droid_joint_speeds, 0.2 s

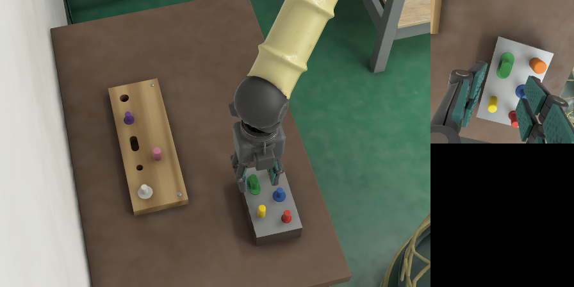R joints 135 6 46 104 -45 -53 -47, 659 93 935, 0 0 -100, -94 -34 0, 48. Torso joints 537. Camera 632 761 2097, 8 -53 -85, -99 -13 -2

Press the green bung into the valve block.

[0.06, 0.13, 0.02, -0.05, 0.04, -0.16, -0.13, 0.35, 0.002]
